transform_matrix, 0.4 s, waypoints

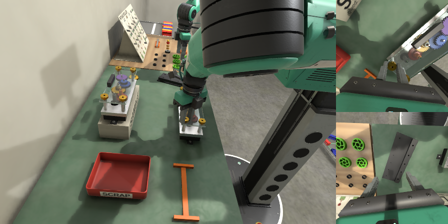R 431 -366 155, 0 0 -100, -21 98 0, 80. L 417 113 101, 0 0 -100, -80 -61 0, 25. Base. Camera 519 657 552, -5 -79 -62, -99 -2 10
right matrix: -0.978 -0.210 0.003 0.431 -0.210 0.978 0.003 -0.366 -0.004 0.003 -1.000 0.155; gripper: 0.080
left matrix: 0.606 -0.796 0.003 0.417 -0.796 -0.606 -0.003 0.113 0.005 -0.001 -1.000 0.101; gripper: 0.025
base: 0.000 0.000 0.000

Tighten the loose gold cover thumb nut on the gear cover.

right matrix: -0.978 -0.210 0.003 0.431 -0.210 0.978 0.003 -0.366 -0.003 0.002 -1.000 0.156
left matrix: 0.176 -0.984 0.000 0.418 -0.984 -0.176 0.003 0.114 -0.003 0.000 -1.000 0.101; gripper: 0.019
